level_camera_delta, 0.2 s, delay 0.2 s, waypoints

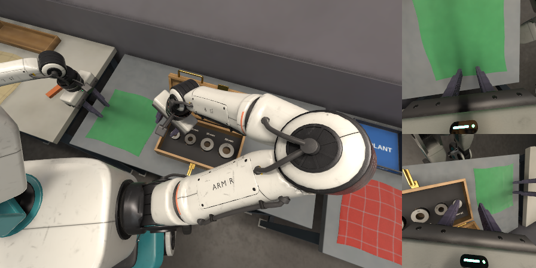R -133 609 266, -36 93 10, -72 -35 60, 58. L -423 689 381, 6 100 -2, -35 0 -94, 42. Base. Camera 725, -1 93 36, 100 1 0

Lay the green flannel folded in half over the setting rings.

R480503507509470493500 L501500500501500501500 B500500500
